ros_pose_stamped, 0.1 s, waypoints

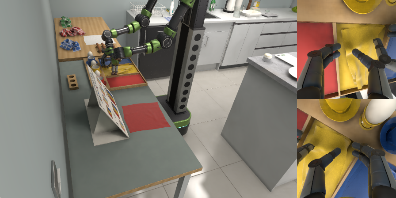R 625 -4 848, 33 18 -93, 57 -82 5, 27, tips 0 -23 146, 12 21 147, -12 21 147. L 592 102 847, 12 -21 -97, -9 -98 20, 28, tips 0 23 146, 12 -22 147, -12 -23 146. Base. Camera 925 1543 1685, -34 -73 -60, -93 36 8
right_pose: {position: {x: 0.6253, y: -0.0038, z: 0.8475}, orientation: {x: -0.935, y: -0.298, z: -0.189, w: 0.035}}
right_gripper: {position: 0.0266}
right_thumb: {thumb_x: 0.0000, thumb_y: -0.0225, thumb_z: 0.1457}
right_index: {index_x: 0.0115, index_y: 0.0213, index_z: 0.1468}
right_middle: {middle_x: -0.0115, middle_y: 0.0210, middle_z: 0.1468}
left_pose: {position: {x: 0.5922, y: 0.1022, z: 0.8474}, orientation: {x: 0.992, y: -0.037, z: 0.064, w: 0.104}}
left_gripper: {position: 0.0281}
left_thumb: {thumb_x: 0.0000, thumb_y: 0.0231, thumb_z: 0.1457}
left_index: {index_x: 0.0115, index_y: -0.0218, index_z: 0.1467}
left_middle: {middle_x: -0.0115, middle_y: -0.0225, middle_z: 0.1463}
base: {forward: 0.0000, left: 0.0000, turn_left: 0.000}

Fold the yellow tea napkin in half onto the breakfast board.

right_pose: {position: {x: 0.6279, y: -0.0079, z: 0.8586}, orientation: {x: -0.935, y: -0.297, z: -0.193, w: 0.034}}
right_gripper: {position: 0.0333}
right_thumb: {thumb_x: 0.0000, thumb_y: -0.0258, thumb_z: 0.1456}
right_index: {index_x: 0.0115, index_y: 0.0248, index_z: 0.1466}
right_middle: {middle_x: -0.0115, middle_y: 0.0255, middle_z: 0.1467}
left_pose: {position: {x: 0.5920, y: 0.1030, z: 0.8548}, orientation: {x: 0.991, y: -0.040, z: 0.068, w: 0.104}}
left_gripper: {position: 0.0321}
left_thumb: {thumb_x: 0.0000, thumb_y: 0.0251, thumb_z: 0.1456}
left_index: {index_x: 0.0115, index_y: -0.0242, index_z: 0.1467}
left_middle: {middle_x: -0.0115, middle_y: -0.0252, middle_z: 0.1464}
base: {forward: -0.0002, left: -0.0004, turn_left: 0.000}
